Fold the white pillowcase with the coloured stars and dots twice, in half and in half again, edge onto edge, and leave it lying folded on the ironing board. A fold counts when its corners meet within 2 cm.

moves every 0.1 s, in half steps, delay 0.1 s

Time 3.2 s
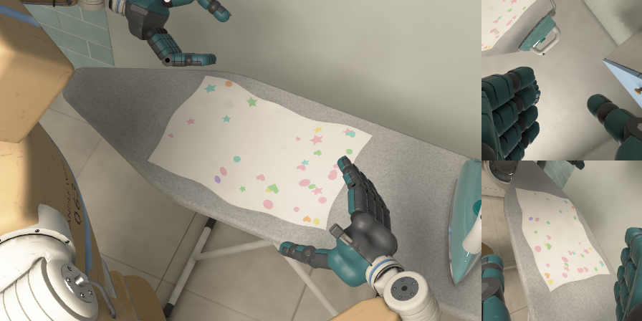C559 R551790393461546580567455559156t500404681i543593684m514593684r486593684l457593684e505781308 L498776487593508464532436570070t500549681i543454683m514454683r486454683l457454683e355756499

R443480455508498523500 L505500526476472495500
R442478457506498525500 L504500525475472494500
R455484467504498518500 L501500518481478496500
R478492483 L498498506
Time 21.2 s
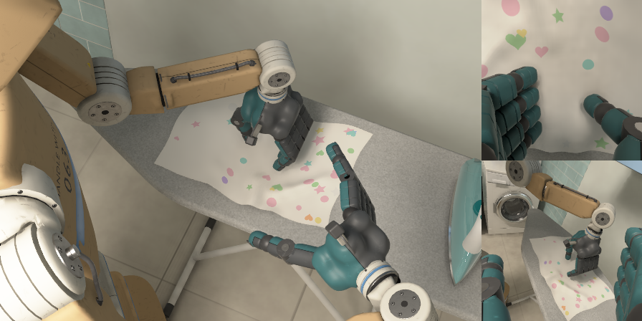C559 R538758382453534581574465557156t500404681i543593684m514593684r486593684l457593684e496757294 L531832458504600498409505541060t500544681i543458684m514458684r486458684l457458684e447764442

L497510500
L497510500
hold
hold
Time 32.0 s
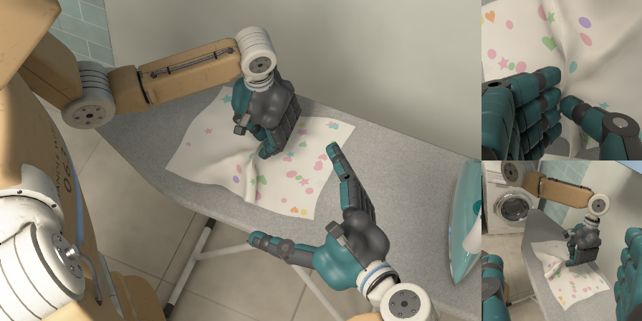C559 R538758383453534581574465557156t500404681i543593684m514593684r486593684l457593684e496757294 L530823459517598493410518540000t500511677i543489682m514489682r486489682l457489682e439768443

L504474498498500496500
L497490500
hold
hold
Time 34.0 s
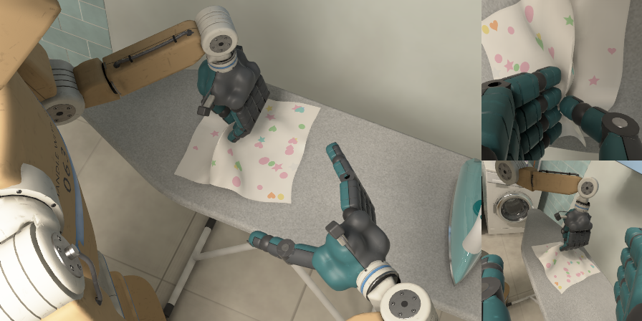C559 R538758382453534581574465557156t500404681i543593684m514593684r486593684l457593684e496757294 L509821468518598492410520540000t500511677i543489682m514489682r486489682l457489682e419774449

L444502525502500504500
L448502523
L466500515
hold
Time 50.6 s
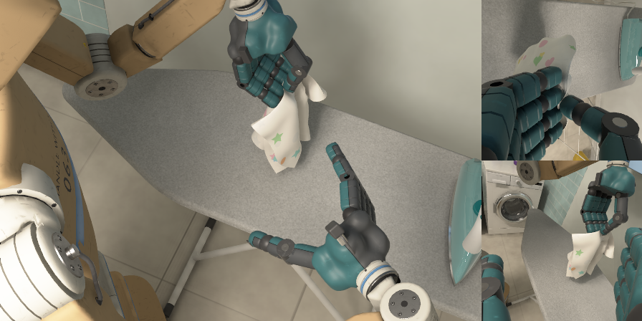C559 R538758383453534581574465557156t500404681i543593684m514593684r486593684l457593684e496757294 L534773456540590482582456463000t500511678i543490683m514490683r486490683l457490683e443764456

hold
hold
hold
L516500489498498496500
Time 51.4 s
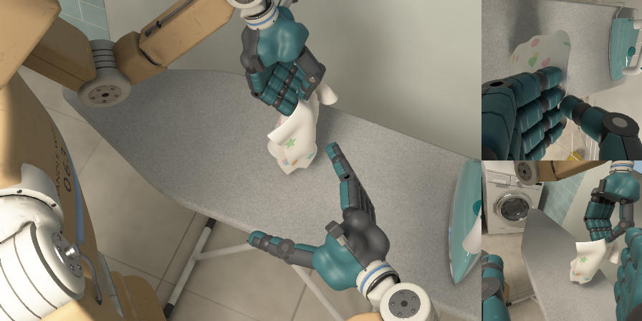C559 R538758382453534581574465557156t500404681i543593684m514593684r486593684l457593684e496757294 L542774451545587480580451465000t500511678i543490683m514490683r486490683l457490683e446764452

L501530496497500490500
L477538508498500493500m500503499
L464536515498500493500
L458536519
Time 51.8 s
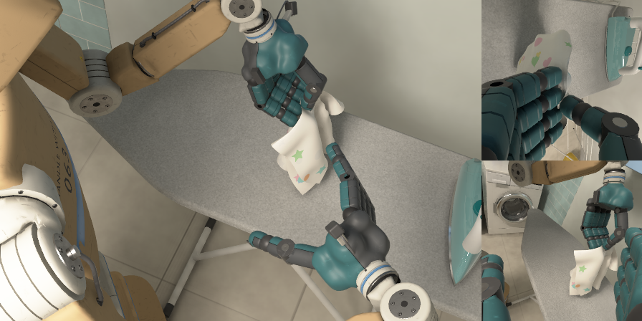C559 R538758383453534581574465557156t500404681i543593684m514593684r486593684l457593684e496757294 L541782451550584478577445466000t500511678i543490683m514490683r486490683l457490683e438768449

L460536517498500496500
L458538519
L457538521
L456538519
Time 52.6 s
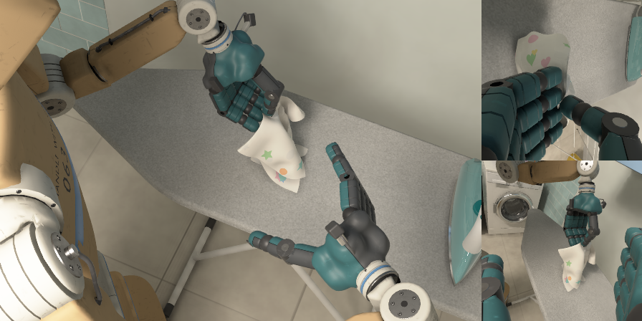C559 R538758382453534581574465557156t500404681i543593684m514593684r486593684l457593684e496757294 L524798459551583478576444467000t500511678i543490683m514490683r486490683l457490683e418774451

L456538519
L453538520
L453538520i500503499
L453536523
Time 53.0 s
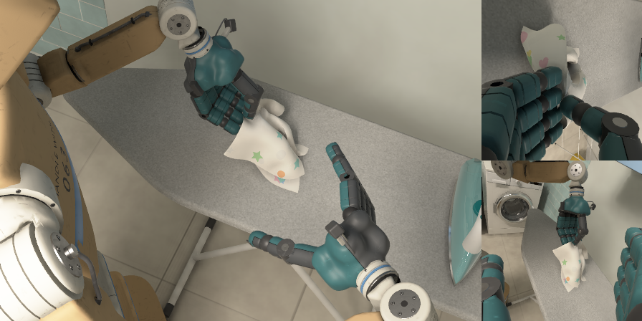C559 R538758383453534581574465557156t500404681i543593684m514593684r486593684l457593684e496757294 L515807463551583477576444467000t500511678i543490683m514490683r486490683l457490683e406775453

L453536523502500501500
L452534521500500503500l500503499
L452532521500500503500
L450530523500500503500
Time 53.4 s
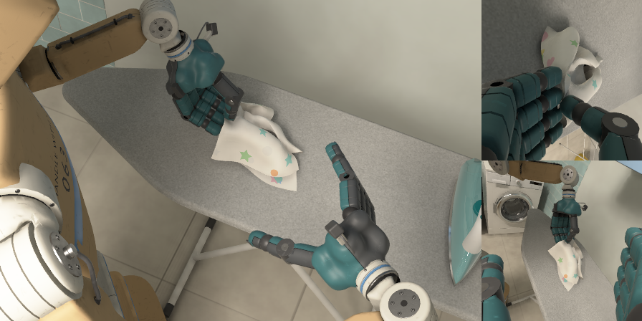C559 R538758383453534581574465557156t500404681i543593684m514593684r486593684l457593684e496757294 L505815467550583478576445466000t500511678i543490683m514490683r486490683l457490683e396775455

L449528522
L448526523502500501500
L448526523502500504500
L452520521502500504500
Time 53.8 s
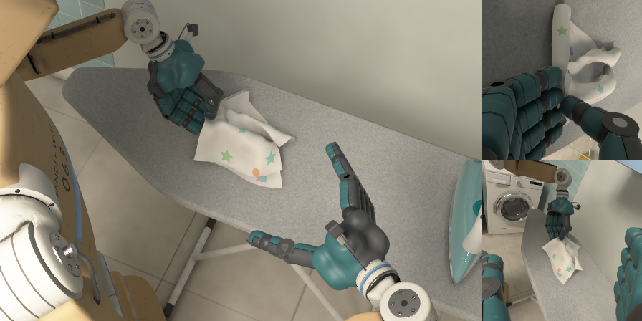C559 R537758383453534581574465557156t500404681i543593684m514593684r486593684l457593684e496757294 L493822472549585478578447466000t500511678i543490683m514490683r486490683l457490683e383772459

L456514519502500504500
L456512519502500504500
L460508517502500504500
L473504510
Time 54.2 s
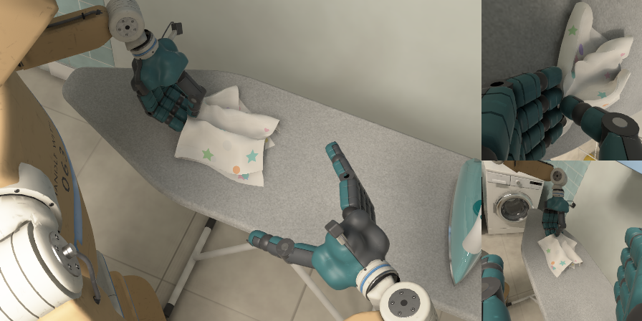C559 R538758383453534581574465558156t500404681i543593684m514593684r486593684l457593684e496757295 L484825476546586479579450465000t500511678i543490683m514490683r486490683l457490683e375769462

hold
L497498500
hold
hold
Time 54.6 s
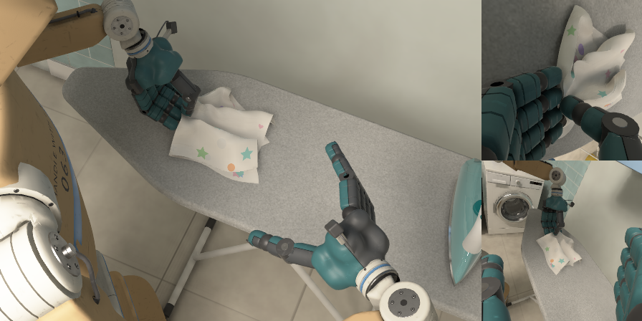C559 R538758383453534581574465558156t500404681i543593684m514593684r486593684l457593684e496757295 L483826477546586480579450465000t500511678i543490683m514490683r486490683l457490683e374769463

hold
L494510501504500508500t500492497i500504499m500504499r500504499l500504499
L490522503506500512500t500489495i500505498m500505498r500505498l500505498
L493518500506500512500t500493497i500503498m500503498r500503498l500503498
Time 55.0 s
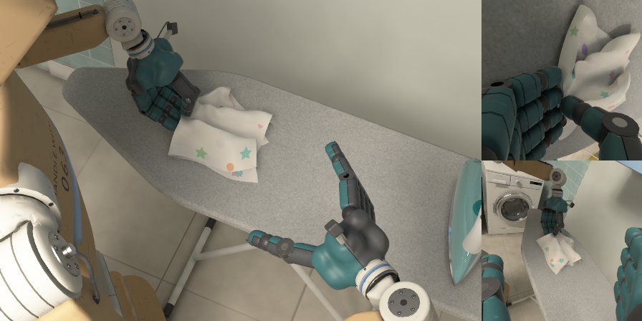C559 R537758383453534581574465558156t500404681i543593684m514593684r486593684l457593684e496757295 L482829477542589481582454464000t500511678i543490683m514490683r486490683l457490683e376770461

L494510501504500508500t500501501i500498500m500498500r500498500l500498500
L497502500504500505500t500507502i500494501m500494501r500494501l500494501
L496500499502500504500t500508503
L496496499t500510502i500493500m500493500r500493500l500493500
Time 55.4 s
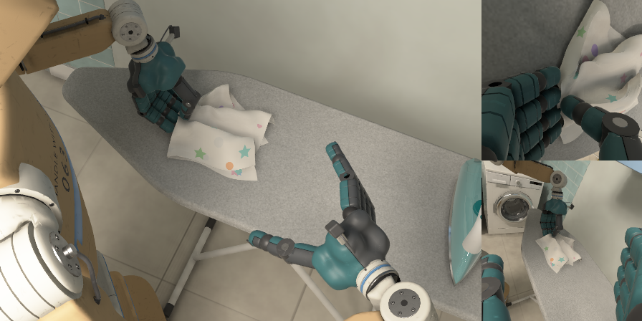C559 R538758383453534581574465557156t500404681i543593684m514593684r486593684l457593684e496757295 L481830477537591484584459463003t500515679i543486683m514486683r486486683l457486683e379771460

L496496502500500503500t500505501i500497500m500497500r500497500l500497500
L497496500502500504500t500507500i500494500m500494500r500494500l500494500
L497498500t500503500i500498500m500498500r500498500l500498500
L497498500502500501500t500507500i500494500m500494500r500494500l500494500
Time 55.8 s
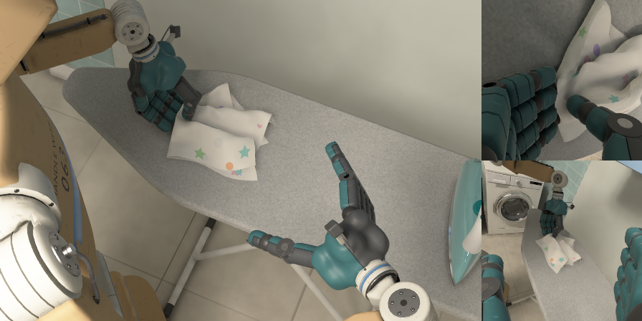C559 R538758383453534581574465557156t500404681i543593684m514593684r486593684l457593684e496757295 L481830478535592484584461463015t500522680i543480683m514480683r486480683l457480683e380772460

L494494501t500503500i500498500m500498500r500498500l500498500
L485478504t500505500i500496500m500496500r500496500l500496500
L476462509498502499500t500503500i500498500m500498500r500498500l500498500
L481452508498508499500t500508500i500493500m500493500r500493500l500493500
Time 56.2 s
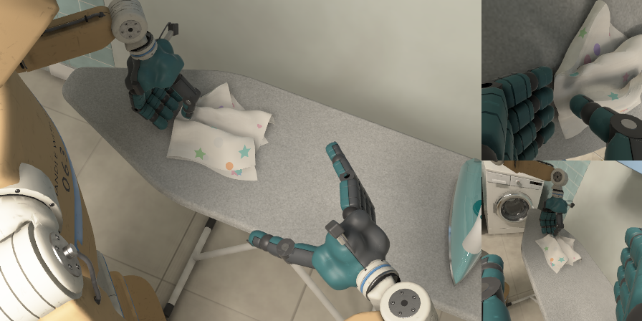C559 R538758383453534581574465558156t500404681i543593684m514593684r486593684l457593684e496757295 L479827478535592485584462463023t500525680i543477684m514477684r486477684l457477684e378771461

L496450502502518501500t500512500i500488500m500488500r500488500l500488500
L518452493504526505500t500517500i500484500m500484500r500484500l500484500
L531456488506532509500t500519500i500482500m500482500r500482500l500482500
L538460483507534510500
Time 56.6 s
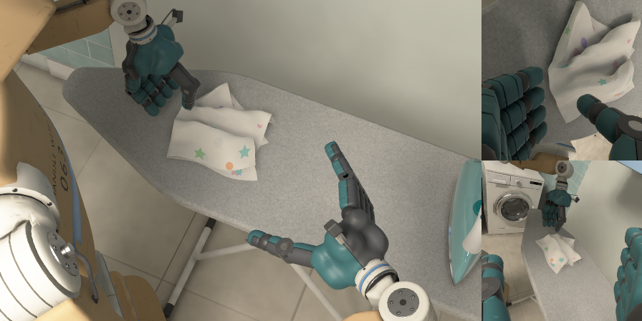C559 R537758383453534581574465558156t500404681i543593684m514593684r486593684l457593684e496757295 L480817478529594481578465447053t500540681i543461684m514461684r486461684l457461684e383769469

L537462480507536510500t500502500i500501500m500501500r500501500l500501500
L537468480508536509500t500503500i500500499m500500499r500500499l500500499
L537476480508534506500t500507500i500495500m500495500r500495500l500495500
L538482479508534503500t500510500i500490500m500490500r500490500l500490500
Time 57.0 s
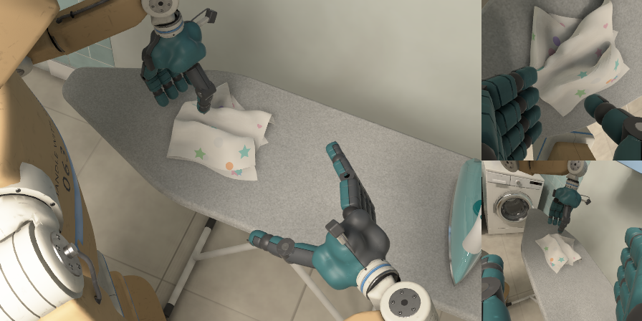C559 R538758383453534581574465558156t500404681i543593684m514593684r486593684l457593684e496757294 L489811474518596481563473427064t500546681i543456683m514456683r486456683l457456683e400771467

L540488480507536500500t500508500i500492500m500492500r500492500l500492500
L540494480507536498500
L541498478505536496500
L541500478506536495500
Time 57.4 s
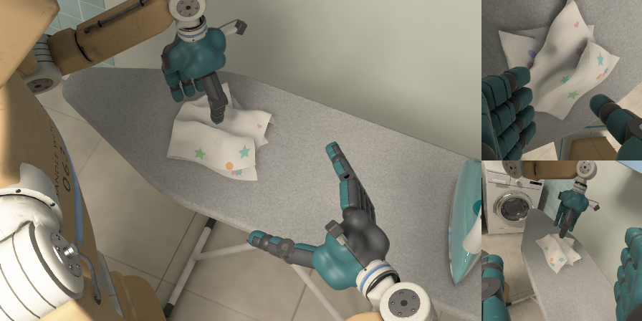C559 R538758383453534581574465557156t500404681i543593684m514593684r486593684l457593684e496757294 L497810471514597481543477413078t500553681i543449683m514449683r486449683l457449683e410772463

L543500479506536495500
L543500479506534495500
L542500481508534496500
L540500480508536496500
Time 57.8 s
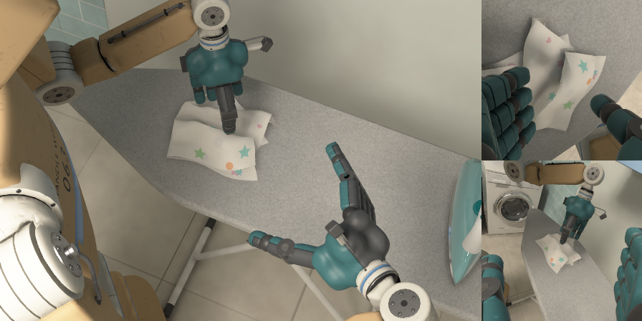C559 R538758383453534581574465557156t500404681i543593684m514593684r486593684l457593684e496757294 L508811466512598482514481403079t500554681i543449683m514449683r486449683l457449683e424772456

L541500478506536495500
L543500479506534495500
L542500481508534496500
L540500480506534495500
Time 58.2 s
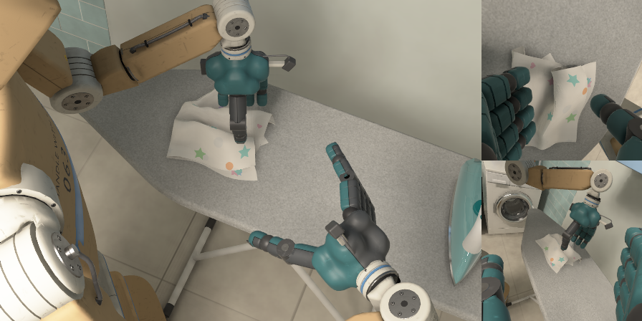C559 R538758383453534581574465557156t500404681i543593684m514593684r486593684l457593684e496757294 L518811462510598484487486402079t500554681i543449683m514449683r486449683l457449683e434769451

L540500480506534495500
L542500481506536495500
L538500483505534496500
L521500488504520498500
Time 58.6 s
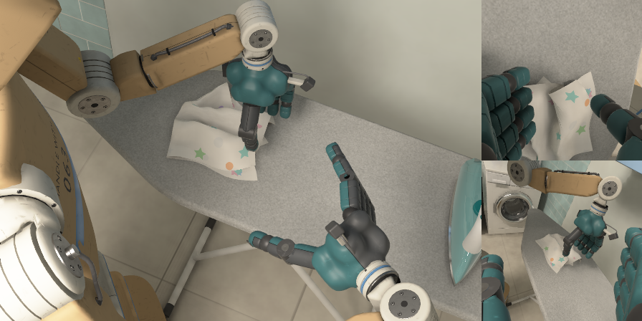C559 R538758382453534581574465557156t500404681i543593684m514593684r486593684l457593684e496757294 L526812458509599486464490407079t500554681i543449683m514449683r486449683l457449683e441767448

L505498496
hold
hold
hold
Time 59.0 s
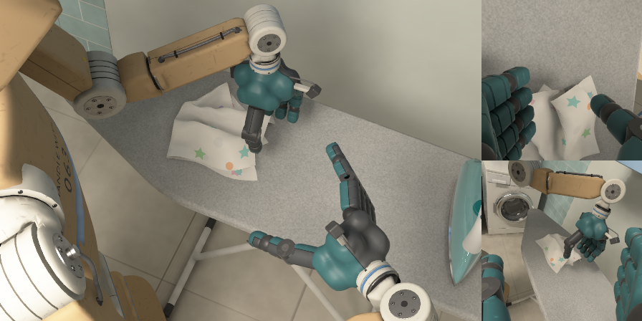C559 R537758383453534581574465557156t500404681i543593684m514593684r486593684l457593684e496757294 L528812457508599486459491409079t500554681i543449683m514449683r486449683l457449683e443766447

hold
L514518491494502498500t500495500i500506500m500506500r500506500l500506500
L530540480485502496500i500510500m500510500r500510500l500510500
L537550477481502498500i500505500m500505500r500505500l500505500
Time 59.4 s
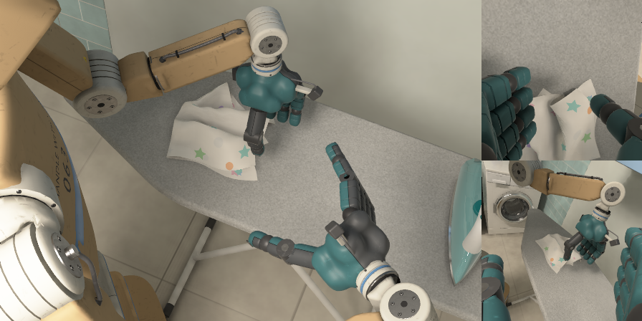C559 R538758382453534581574465557156t500404681i543593684m514593684r486593684l457593684e496757294 L530815455509598483458489410076t500552681i543451683m514451683r486451683l457451683e444765447

L534546481482502497500t500495500i500505500m500505500r500505500l500505500
L520534487490502497500t500495500i500503500m500503500r500503500l500503500
L501522496t500495500
L492516501t500494499i500502500m500502500r500502500l500502500
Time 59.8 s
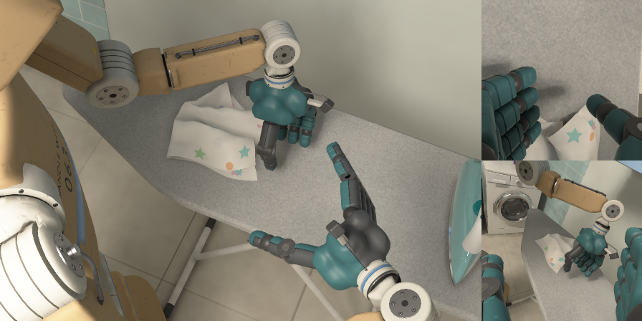C559 R538758383453534581574465558156t500404681i543593684m514593684r486593684l457593684e496757294 L537825452509596473456480412064t500547681i543458683m514458683r486458683l457458683e449762450

L489516502t500498500
L492516504498498499500t500495499i500502500m500502500r500502500l500502500
L493516502t500499500i500501500m500501500r500501500l500501500
Lt500501500
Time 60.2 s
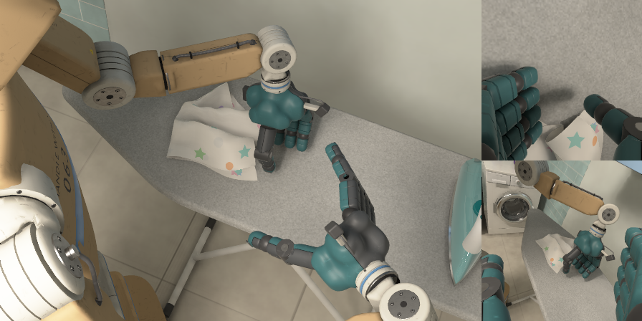C559 R538758382453534581574465557156t500404681i543593684m514593684r486593684l457593684e496757294 L535829452510596473457480412058t500543680i543460683m514460683r486460683l457460683e448762450

L496502499t500501500i500499500m500499500r500499500l500499500
hold
hold
L509500512
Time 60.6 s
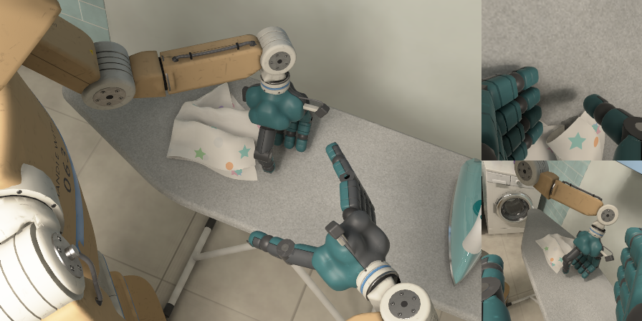C559 R538758382453534581574465557156t500404681i543593684m514593684r486593684l457593684e496757294 L535829452510596474457480412059t500544680i543459683m514459683r486459683l457460683e448762450

L522500524l500498500
L531500533
L531500533
L527500535501500496500l500497501
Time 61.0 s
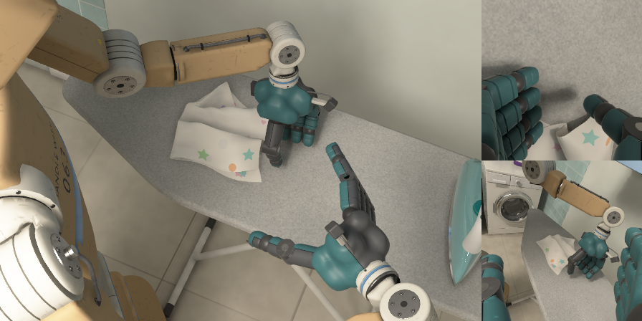C559 R538758382453534581574465557156t500404681i543593684m514593684r486593684l457593684e496757294 L541830457509596473457480412058t500544680i543460683m514460683r486460683l457460683e453758454

L525502534505500494500
L522502534507500490500l500496501
L521502536507498490500
L519502539507498490500
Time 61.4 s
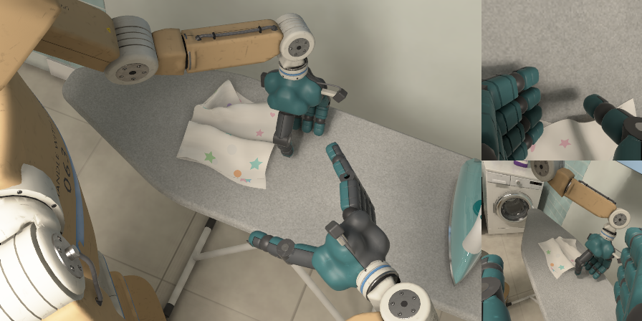C559 R538758382453534581574465557156t500404681i543593684m514593684r486593684l457593684e496757294 L547830464512597477457485411058t500544680i543460683m514460683r486460683l457460683e458753457

L519502539506498492500l500495501
L516502539506498492500
L514502538506498492500
L504502525
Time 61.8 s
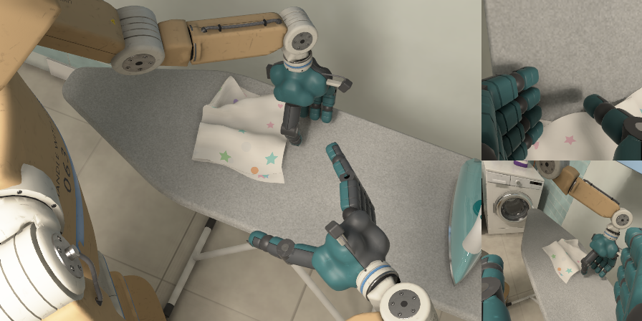C559 R538758382453534581574465557156t500404681i543593684m514593684r486593684l457593684e496757294 L552831473518597484459492409058t500544680i543460683m514460683r486460683l457460683e462748461

L497500510
L494500501500502497500l500495501
hold
Ll500494501
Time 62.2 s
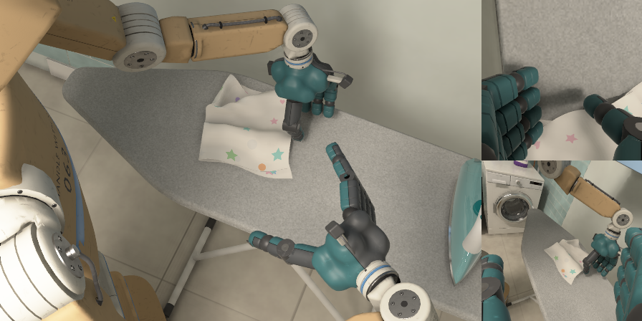C559 R538758382453534581574465557156t500404681i543593684m514593684r486593684l457593684e496757294 L552831474519597485458494409059t500544680i543460683m514460683r486460683l457460683e462748461

L496496499498500499500
L498478496
L496456489497500500500t500497500i500503500m500503500r500503500l500500501
L480452470492498507500t500492500i500509500m500509500r500509500l500508500
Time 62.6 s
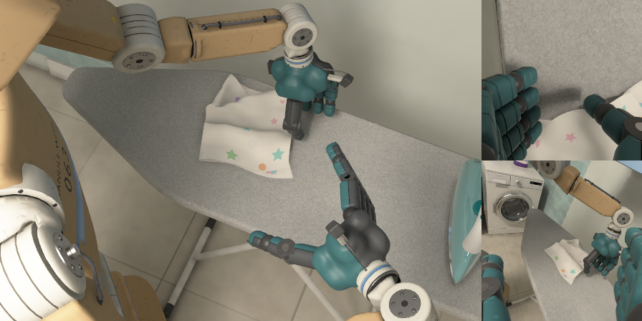C559 R538758383453534581574465558156t500404681i543593684m514593684r486593684l457593684e496757294 L553826474519597484459493409060t500544680i543458684m514458684r486458684l457458684e460750461

L458468449485496516500t500488500i500512500m500512500r500512500l500512500
L443482435480496523500t500488500i500512500m500512500r500512500l500512500
L435490429478496526500t500488500i500511500m500511500r500511500l500511500
L431494429477494528500t500497500i500501500m500501500r500501500l500501500
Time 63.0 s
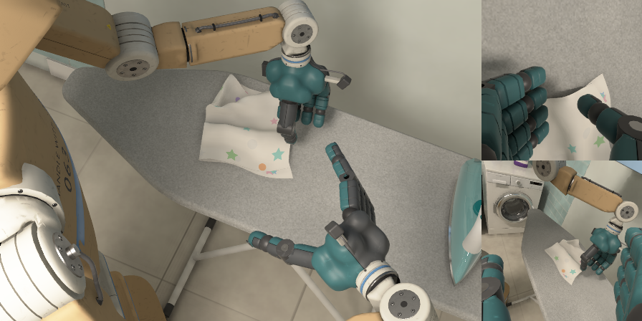C559 R538758382453534581574465557156t500404681i543593684m514593684r486593684l457593684e496757294 L542822461506596473464477410035t500532680i543472684m514472684r486472684l457472684e458753458

L432494427477494528500t500490497i500504499m500504499r500504499l500504499
L429494427476494529500t500496500i500503500m500503500r500503500l500503500
L434494431477494528500t500494498i500504499m500504499r500504499l500504499
L455496457485496516500t500487496i500506499m500506499r500506499l500506499
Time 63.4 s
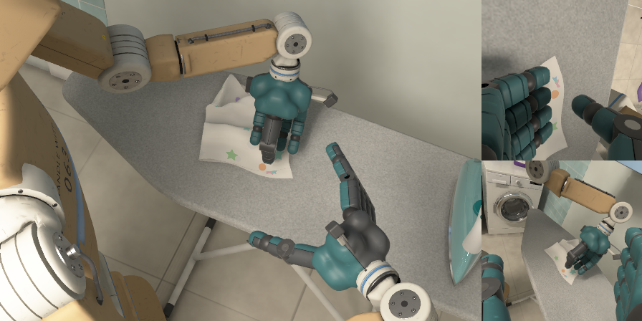C559 R538758382453534581574465558156t500404681i543593684m514593684r486593684l457593684e496757294 L529821445490590458475457413025t500527679i543476683m514476683r486476683l457476683e454757454

L480496483492500507500t500501500i500500501m500500501r500500501l500500501
Lt500495499i500502500m500502500r500502500l500502500
Lt500505503i500499501m500499501r500499501l500499501
hold
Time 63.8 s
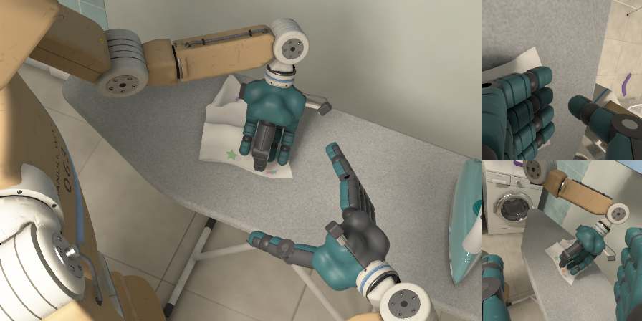C559 R538758383453534581574465557156t500404681i543593684m514593684r486593684l457593684e496757294 L527821443487588455477453415019t500522678i543478683m514478683r486478683l457478683e454757454

hold
hold
L494494498
hold
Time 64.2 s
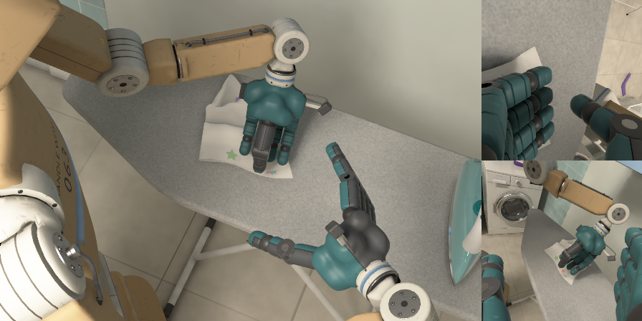C559 R538758382453534581574465557156t500404681i543593684m514593684r486593684l457593684e496757294 L527821443487588455477453415023t500526680i543477684m514477684r486477684l457477684e454758453

hold
hold
L492520507
L489542514
L489542514
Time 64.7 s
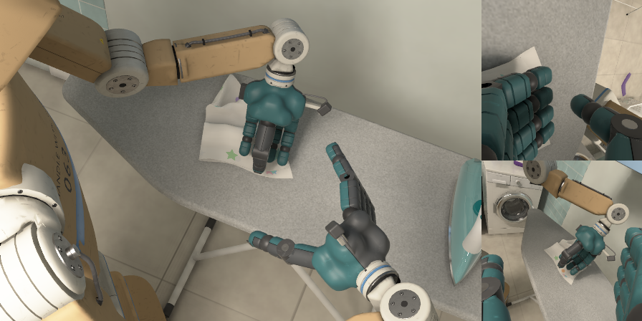C559 R538758382453534581574465557156t500404681i543593684m514593684r486593684l457593684e496757294 L526824444487588455476453415023t500526680i543477684m514477684r486477684l457477684e454757454

L492528507
L492518497
L488510489
L481502478497502500500
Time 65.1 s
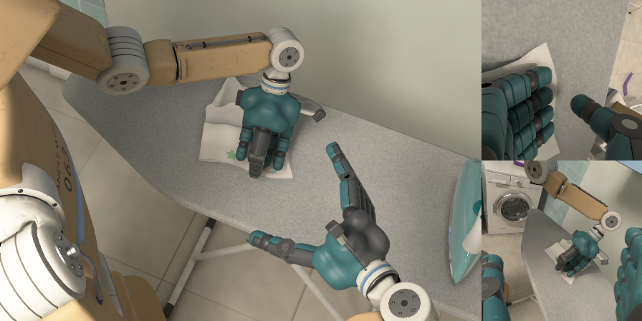C559 R538758383453534581574465557156t500404681i543593684m514593684r486593684l457593684e496757294 L525831445487588454477453415023t500526680i543477684m514477684r486477684l457477684e454757454

L472500467496504502500
L469500462494506501500
L468500459493506502500
L468498459493504502500i500499500m500499500
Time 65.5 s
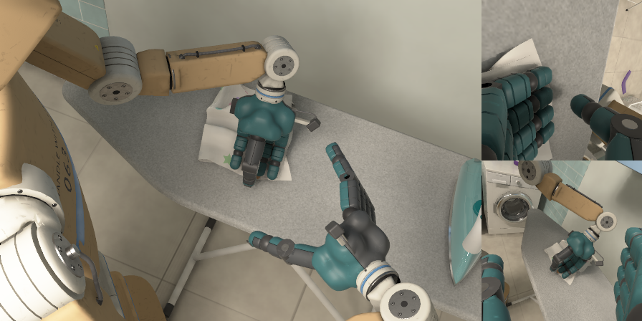C559 R538758382453534581574465558156t500404681i543593684m514593684r486593684l457593684e496757294 L521831438486587453474451417023t500526680i543477684m514477684r486477684l457477684e449762449

L470500460495504504500
L469498462495504504500
L469498462493506502500
L468498459493506502500
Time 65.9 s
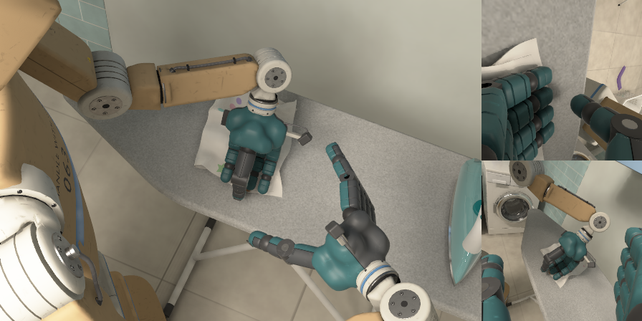C559 R538758382453534581574465558156t500404681i543593684m514593684r486593684l457593684e496757294 L516831431483585451473448419023t500526680i543477684m514477684r486477684l457477684e446765445

L473496465495504504500
L481498478496502502500
hold
hold
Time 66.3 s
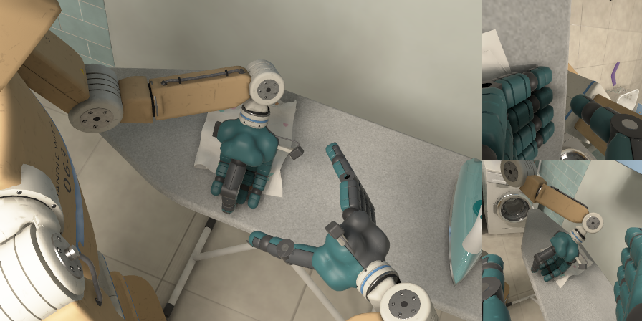C559 R538758382453534581574465557156t500404681i543593684m514593684r486593684l457593684e496757294 L511831423481583448471445422023t500526680i543477684m514477684r486477684l457477684e443767440

hold
hold
L497474500
L499454504501500498500t500503500i500497500m500498500r500498500l500498500
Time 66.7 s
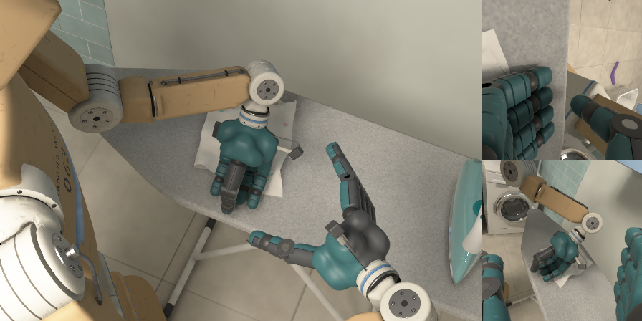C559 R538758383453534581574465557156t500404681i543593684m514593684r486593684l457593684e496757294 L511831423481583448471444422023t500526680i543477684m514477684r486477684l457477684e443767440

L513446520504500491500t500508500i500492500m500492500r500492500l500492500
L527448538510502483500t500513500i500487500m500487500r500487500l500487500
L539450551515502476500t500517500i500483500m500483500r500483500l500483500
L547452557516500472500t500519500i500482500m500482500r500482500l500482500
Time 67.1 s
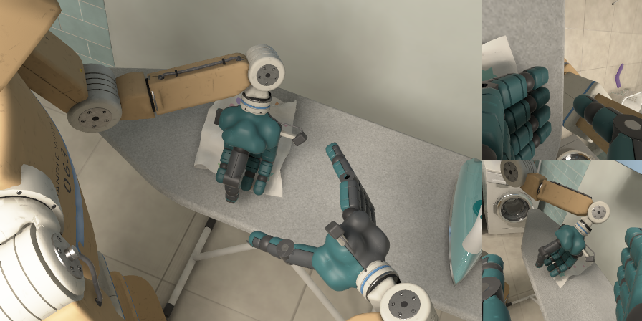C559 R538758382453534581574465557156t500404681i543593684m514593684r486593684l457593684e496757294 L514821427486586451467450420036t500532681i543470684m514470684r486470684l457470684e442767441

L549454561517500470500t500520500i500482500m500482500r500482500l500482500
L549454561517500470500t500501500i500501500m500501500r500501500l500501500
L551454558519500474500t500502500i500501500m500501500r500501500l500501500
L554452555521498478500t500505500i500498500m500498500r500498500l500498500
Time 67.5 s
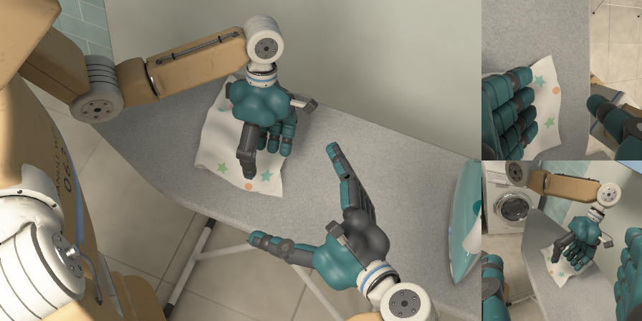C559 R538758383453534581574465557156t500404681i543593684m514593684r486593684l457593684e496757294 L527811442507593465458471414068t500548681i543454684m514454684r486454684l457454684e443766447

L556450552524496485500t500512500i500488500m500488500r500488500l500488500
L557450547526496492500t500517500i500484500m500484500r500484500l500484500
L560448547526494495500t500518499i500483499m500483499r500483499l500483499
L556452542525494494500
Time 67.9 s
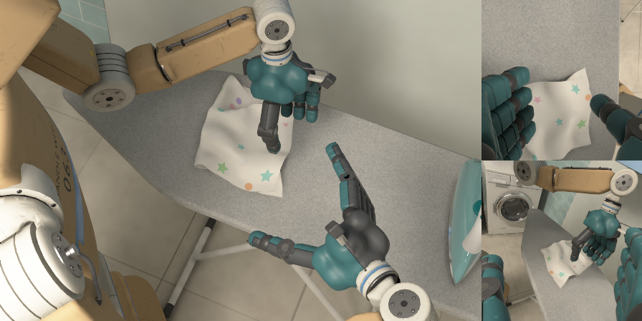C559 R538758383453534581574465557156t500404681i543593684m514593684r486593684l457593684e496757294 L540801454516597482458490410090t500558681i543443684m514443684r486443684l457443684e452760450

L532468527516496495500
Li500497500m500497500r500497500l500497500
hold
Lt500502500
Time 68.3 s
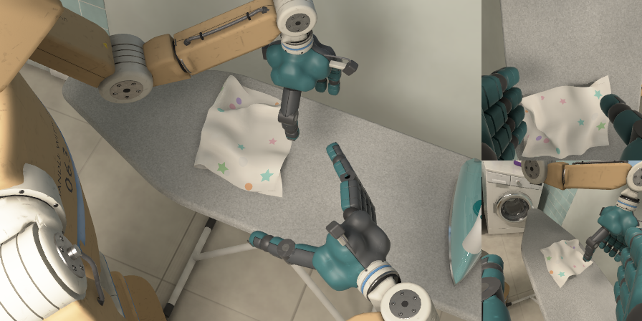C559 R538758383453534581574465558156t500404681i543593684m514593684r486593684l457593684e496757294 L546796459519598492460500408108t500568680i543434683m514434683r486434683l457434683e456757450

hold
hold
L500498500
L500498500
